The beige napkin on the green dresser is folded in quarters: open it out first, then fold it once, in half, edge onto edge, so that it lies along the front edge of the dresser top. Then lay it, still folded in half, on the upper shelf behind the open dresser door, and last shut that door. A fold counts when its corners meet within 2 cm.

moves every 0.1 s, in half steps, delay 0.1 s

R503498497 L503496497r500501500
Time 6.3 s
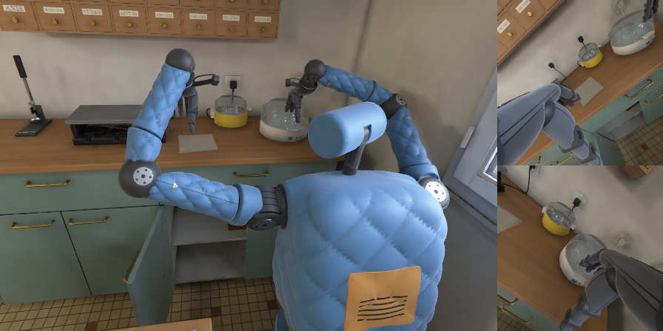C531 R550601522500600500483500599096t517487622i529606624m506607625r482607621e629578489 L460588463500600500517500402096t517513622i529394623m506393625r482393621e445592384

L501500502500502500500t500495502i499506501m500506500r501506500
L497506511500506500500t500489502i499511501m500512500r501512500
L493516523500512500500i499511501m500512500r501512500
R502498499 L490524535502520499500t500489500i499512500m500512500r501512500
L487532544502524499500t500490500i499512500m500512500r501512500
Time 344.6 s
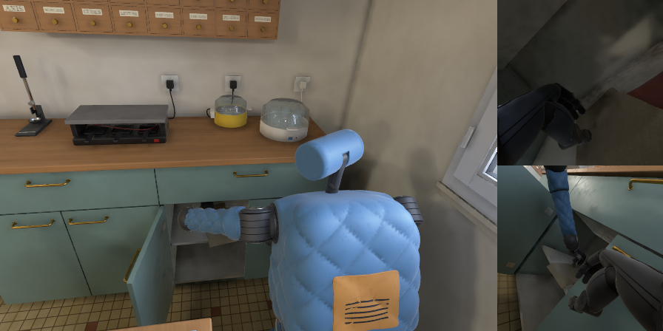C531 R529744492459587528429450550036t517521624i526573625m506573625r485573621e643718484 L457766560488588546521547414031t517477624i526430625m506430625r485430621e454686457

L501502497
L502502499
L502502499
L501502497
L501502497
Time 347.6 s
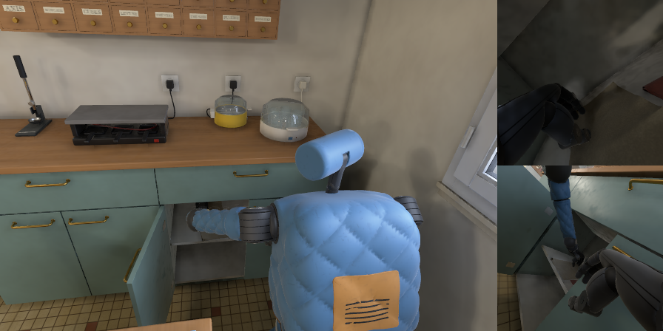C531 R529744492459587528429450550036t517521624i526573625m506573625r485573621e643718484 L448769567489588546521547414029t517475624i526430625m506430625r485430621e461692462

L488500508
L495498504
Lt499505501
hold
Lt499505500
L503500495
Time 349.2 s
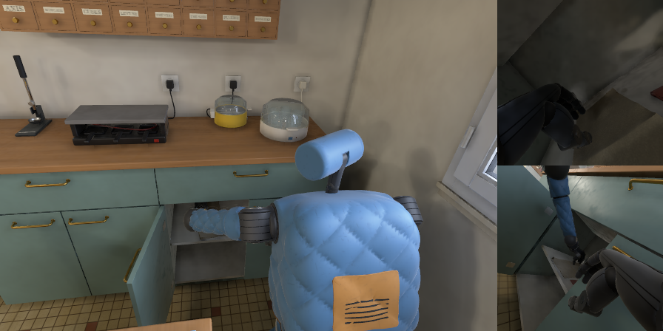C531 R529744492459587528429450550036t517521624i526573625m506573625r485573621e643718484 L448764565487586549521551416034t516481624i526430625m506430625r485430621e458690460

L559480433503494501500
L560484425500494500500
L556484424497496499500
L545486436496496499500
L532490454
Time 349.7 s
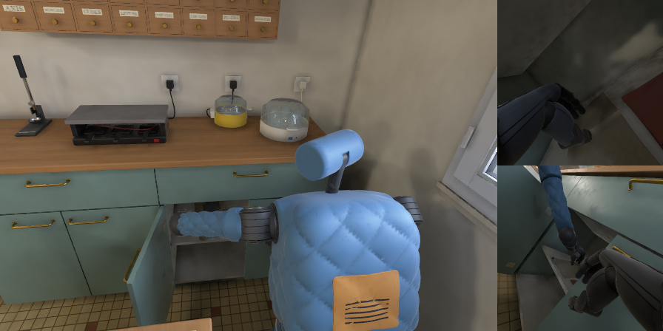C531 R529744492459587528429450550036t517521624i526573625m506573625r485573621e643718484 L462760547484586548525551418031t517477624i526430625m506430625r485430621e448685448

L518494478497500499500
hold
hold
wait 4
L503496501
hold
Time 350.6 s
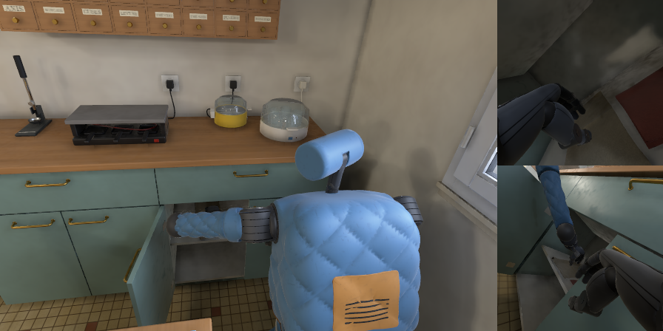C531 R529744492459587528429450550036t517521624i526573625m506573625r485573621e643718484 L465759543485587547526549417031t517477624i526430625m506430625r485430621e446684445

hold
L501496496t500497500i500502500m500501500r500501500e502498508
L497494484t500493500i499506500m500505500r500505500
L494488468499502498500
L491482438497504497500t500493500i499506500m500505500r500506500
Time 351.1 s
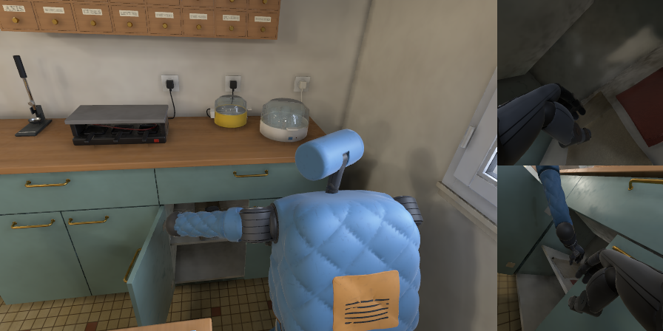C531 R529744492459587528429450550036t517521624i526573625m506573625r485573621e643718484 L465759541485587547526549417024t517473624i525433625m506433625r486433621e445683445

L486476416495506497500t500493500i499506500m500505500r500506500
L483474405493506498500t500494500i499506500m500505500r500506500
L483472400491508499500t500493500i499507500m500505500r501506500
L483470398489510497500t500493499i499507499m500506499r501506500
L482468401486510496500t500493499i499507499m500506499r501506500
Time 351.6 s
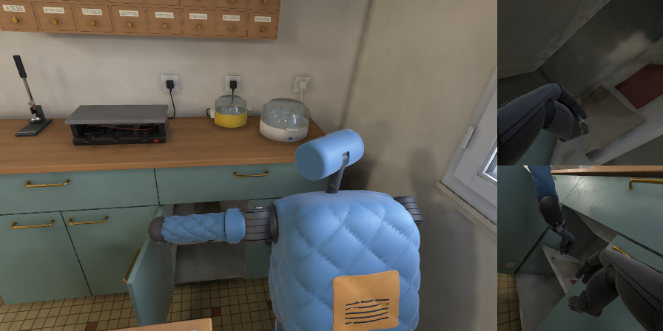C531 R529744492459587528429450550036t517521624i526573625m506573625r485573621e644718484 L461753517489590542522543413006t517464624i524442625m506440625r486441621e437673427

L481462407484512497500i499505500m500505500r501506500
L483456417485512498500t500497500i500503500m500504500
L487462445489510499500m500504501
L494474475493508498500t500495499i500504499m500501500
L496482489496506499500t501489497i499507498m500502499
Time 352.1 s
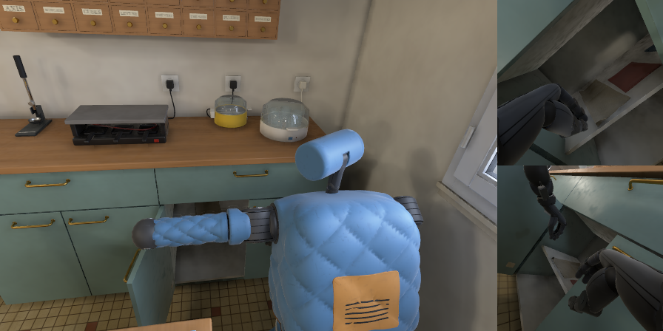C531 R529744492459587528429450550036t517521624i526573625m506573625r485573621e644718484 L457744496495595532514532406000t517459624i524447625m506447625r487448621e434657406

L495480491496504501500t500496499i500503499m500500499
L495480489496504499500t501497499
L496480489
L496480489498504501500
L496480487496504501500t501496499i500503499
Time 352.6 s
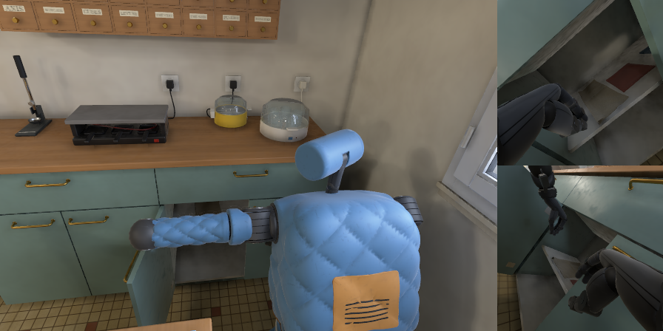C531 R529744492459587528429450550036t517521624i526573625m506573625r485573621e643718484 L456740493497596529510529405000t516458624i524447625m506447624r487448621e435653400

Re500500500 L493480485496504499500i500504499e500472500
L496478489496504499500e499460511
L495470483492508500500e502444514
L492454480492512500500i500503499e507426510
L488448476492512500500e513422507
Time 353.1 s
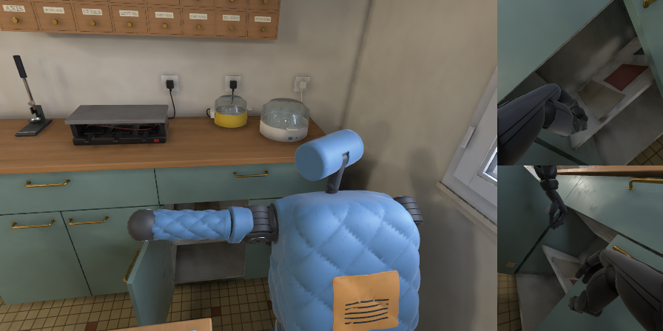C531 R529744492459587528429450550036t517521624i526573625m506573625r485573621e644719483 L454733489498597524505524403000t516458624i524448625m506447624r487448621e436643400

L488446474489512499500
L484430467485516498500
L479412458483522499500
L472410456484526501500e542430466
L463418457486530502500t500497499e531474446
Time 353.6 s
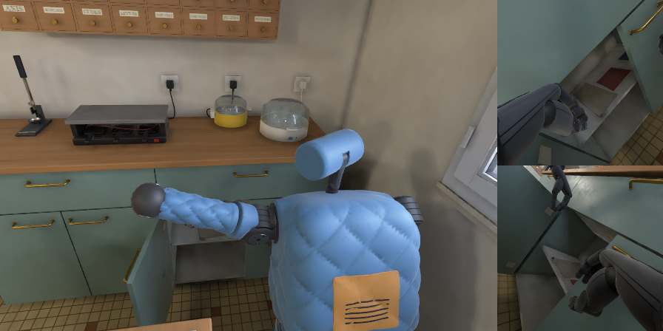C531 R529744492459587528429450550036t517521624i526573625m506573625r485573621e644718483 L449715481501599512489512401000t516458624i524447625m506447624r487448621e443618397

L452426454488532502500e517518434
L447430458492532500500e504544438
L443436459492534502500e496542461
L441440460492534502500
L433454460494532502500
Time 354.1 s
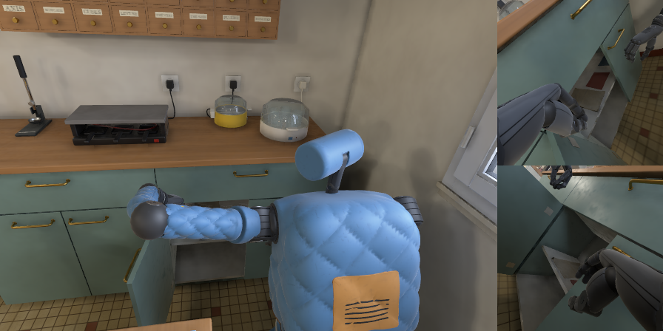C531 R529744492459587528429450550036t517521624i526573625m506573625r485573621e644718483 L435696469501600502459502409000t516458624i524447625m506447624r487448621e448621381

L422472459496530501500
L412490459498528501500
L406500460500524500500
L406508462500522500500
L415516464500522500500
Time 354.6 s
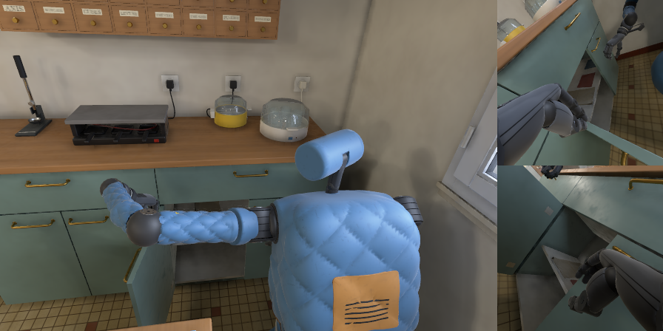C531 R529744492459587528429450550036t517521624i526573625m506573625r485573621e644718483 L412692458501600501437501422000t516458624i524447625m506447624r487448621e444629384

L437532474499516503500
L462550485499510503500
L483562493
L495564497
L500548500
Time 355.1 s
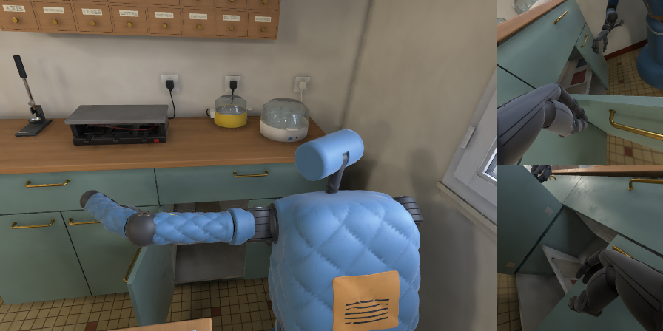C531 R529744492459587528429450550036t517521624i526573625m506573625r485573621e644718483 L400704453501600500429501429000t516458624i524447625m506447624r487448621e438639393

L502530499
L502514499
hold
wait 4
Lt501497499
hold
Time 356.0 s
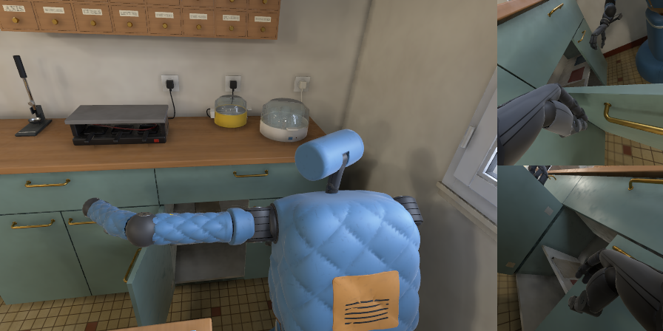C531 R529744492459587528429450550036t517521624i526573625m506573625r485573621e644718483 L400710453500600500430500429000t516458624i524447625m506447624r487448621e437641394

Lm500501500
Lt501496499
hold
hold
Lt501497499
Li500502499
hold
hold
Lt501496499i500503499
hold
hold
hold
hold
hold
Lt501497499
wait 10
L510496499
L520496498
L533496498
L546498498500496500500
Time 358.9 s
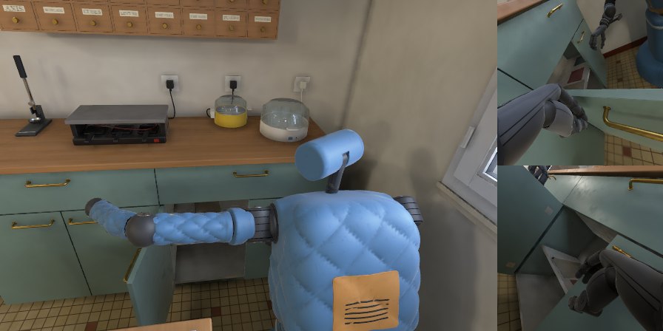C531 R529744492459587528429450550036t517521624i526573625m506573625r485573621e644718483 L403710453500600500430500429000t516458624i524447625m506447624r487448621e438640393

L554498498500490500500
L558496499500486500500
L561496500500482500500t500496498
L558496503500480500500i500502499e519482467
L556498505502482499500e518492469
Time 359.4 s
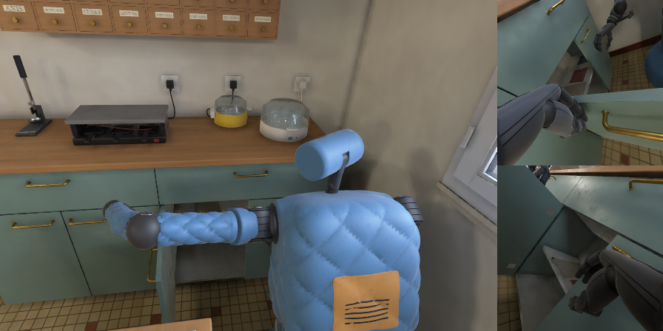C531 R529744492459587528429450550036t517521624i526573625m506573625r485573621e644718483 L417710453500600499439499421000t516458623i524448625m506448624r487448621e443632384

L555498508502482499500t501496499e515496474
L552496513502480499500e514492479
L551496515504482499500e510488486
L548496519507482496500
L546498521509482495500e507500489
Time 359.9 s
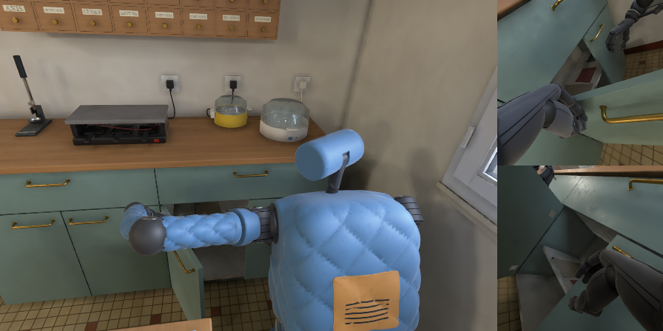C531 R529744492459587528429450550036t517521624i526573625m506573625r485573621e644718483 L431710457501600502454502411000t516458623i524447625m506448624r487448621e448629376

L545496524511482496500e507508487
L544496526511482496500e505506490
L542496527511482496500
L539498530511482496500
L537496532511482496500
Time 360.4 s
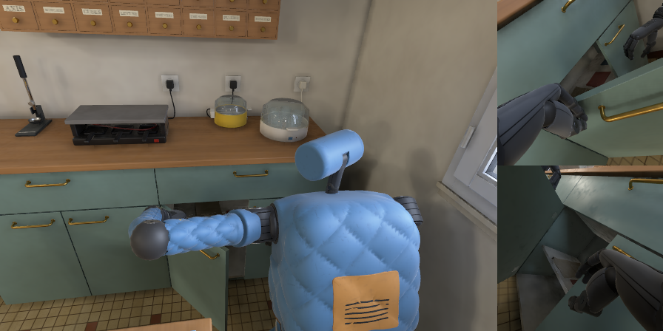C531 R529744492459587528429450550036t517521624i526573625m506573625r485573621e644719484 L443710465504599512471513405000t516458623i524447625m506448624r487448621e450628373

L535496533511484496500
L532498534512484498500
L527498533510484499500
L525498532510486499500
L520498531510486499500
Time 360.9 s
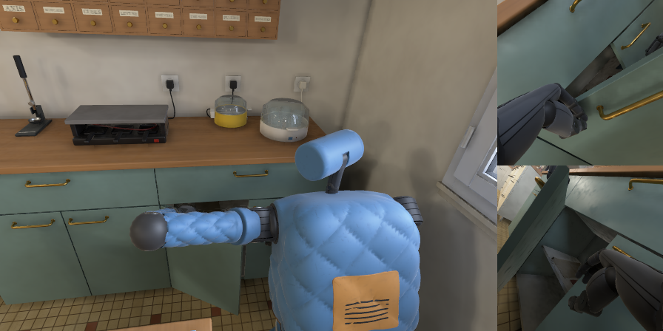C531 R529744492459587528429450550036t517521624i526573625m506573625r485573621e643719484 L451710474503597522487523404000t516458623i524447625m506448624r487448621e449626377

L518496532512486498500
L516496531513486500500
L513496529511488501500
L513498527511488501500e482496543
L511498528511488501500
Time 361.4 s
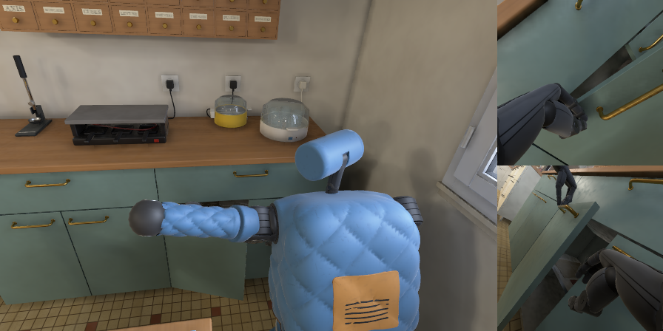C531 R529744492459587528429450550036t517521624i526573625m506573625r485573621e643719483 L455710484500595532499532405000t516458623i524447625m506448624r487448621e445623386

L508498527511490501500
L506498527509490501500
L508496525508490500500
L507496523508492500500
L504496520507492502500
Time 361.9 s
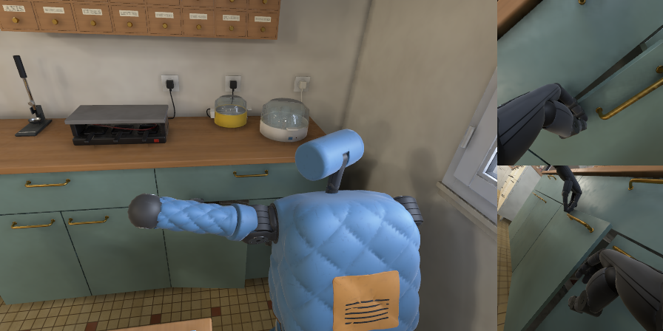C531 R529744492459587528429450550036t517521624i526573625m506573625r485573621e644718483 L457710492497591540509541409000t516458623i524447625m506448624r487448621e441625394

L502498514505494503500
L503498510504496501500
hold
hold
hold
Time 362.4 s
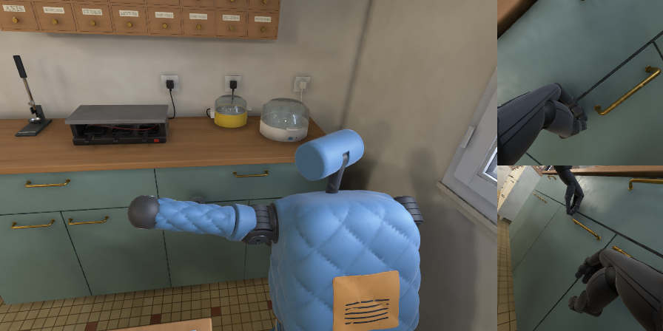C531 R529744492459587528429450550036t517521624i526573625m506573625r485573621e644718483 L457711495494590544512544411000t516458623i524447625m506448624r487448621e439628397

hold
hold
hold
L501496496
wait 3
L498492486496502499500t501499499i500501500m500499500r500499500
L494488473489506499500t500507500i501493500m500492500r499492500
L491482459483512499500t500516500i501489499m500484501r499488500e527438492
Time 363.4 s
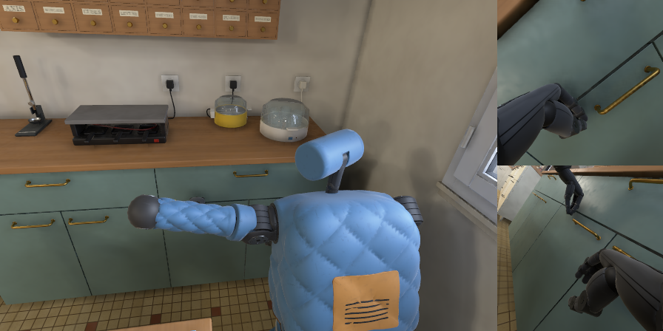C531 R529744492459587528429450550036t517521624i526573625m506573625r485573621e644718483 L457710494495590542512543410000t516458623i524447625m506447624r487448621e440627396

L488478449477514501500t500519500i501484501m500487500r498483500e537428491
L486476443475514500500t500514500i501487500m500489500r499489500e538440480
L486476443477514499500r499493500e534460468
L487482452481512500500m500497500e525478471
L493488464485508498500t501500501
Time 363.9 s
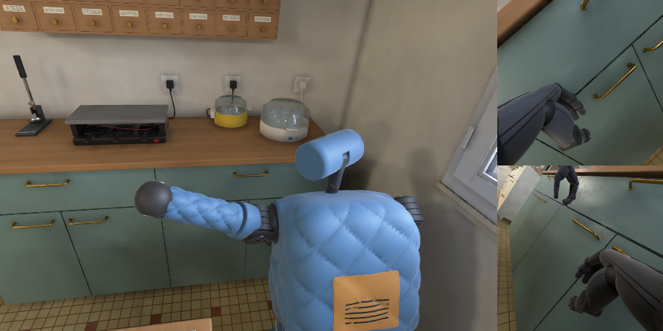C531 R529743492459587528429450550036t517521624i526573625m506573625r485573621e644718483 L453706480499597524500524403029t516477623i526431625m506431624r485431621e450611389

L497492482491504499500
hold
L501496497
hold
hold
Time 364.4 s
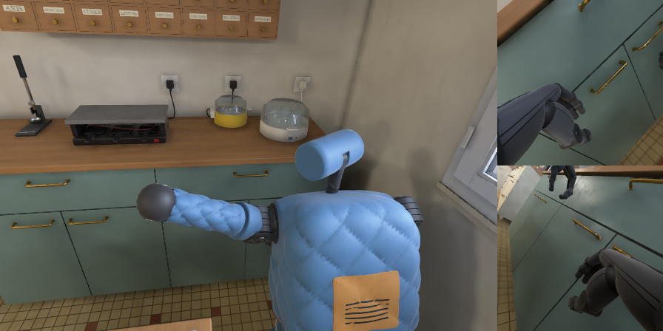C531 R529744492459587528429450550036t517521624i526573625m506573625r485573621e644718483 L452704475501599517496517402030t517477624i526430625m506430625r485430621e452610385

hold
hold
hold
hold
hold
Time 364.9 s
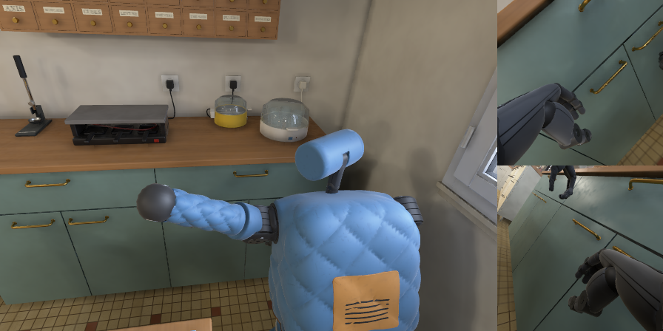C531 R529744492459587528429450550036t517521624i526573625m506573625r485573621e644718483 L452704475501598517497517402030t517477624i526430625m506430625r485430621e452610385

hold
hold
hold
hold
hold
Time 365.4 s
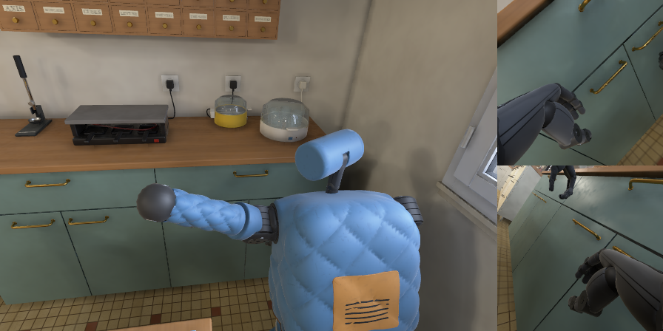C531 R529744492459587528429450550036t517521624i526573625m506573625r485573621e644718483 L452704475501598517497517402030t517477624i526430625m506430625r485430621e452610385

done
